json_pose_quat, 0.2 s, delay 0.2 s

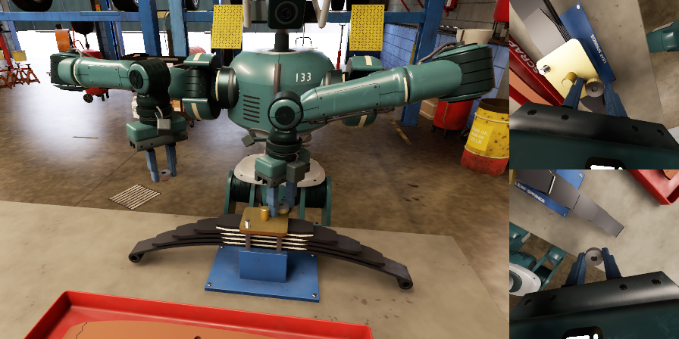R 335 -228 214, 0 0 -100, 73 -68 0, 30. L 353 34 164, 0 0 -100, -75 66 0, 39. Base. Camera 934 64 540, -88 -13 -45, -15 99 0
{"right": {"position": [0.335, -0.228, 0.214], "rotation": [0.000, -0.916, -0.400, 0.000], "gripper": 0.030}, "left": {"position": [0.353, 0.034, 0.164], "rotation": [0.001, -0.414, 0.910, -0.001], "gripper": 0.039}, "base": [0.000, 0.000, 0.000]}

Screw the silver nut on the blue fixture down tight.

{"right": {"position": [0.336, -0.228, 0.214], "gripper": 0.018}, "left": {"rotation": [0.001, -0.621, 0.784, -0.001], "gripper": 0.018}}
